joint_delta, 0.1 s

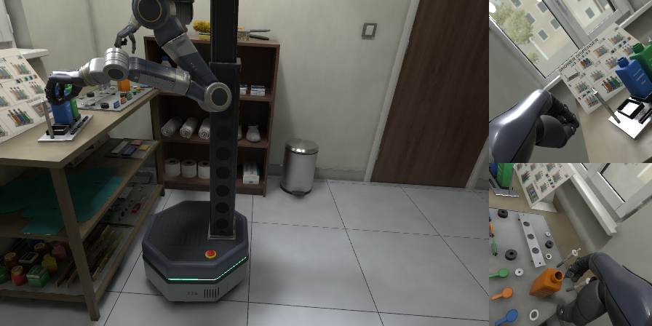R joints 74 75 -47 38 83 -94 -75, 444 -616 978, 0 0 -100, 83 56 0, 47, tips 15 16 125, 24 78 126, 6 78 125, -10 40 66, -21 39 60. L joints -2 -31 33 134 56 -50 -41, 371 258 933, 49 -8 -87, -85 14 -50, 0, tips 14 -47 122, 22 -51 125, 3 -49 124, -12 -51 122, -28 -53 110. Torso joints 578. Base. Camera -144 1173 1199, -5 -89 -45, -100 3 5

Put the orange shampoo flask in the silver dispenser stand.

R496496499504498505504499t500499500i500500500m500500500r500500500l500500500 Lt505475485i497518491m502507496l500499500 B500500500
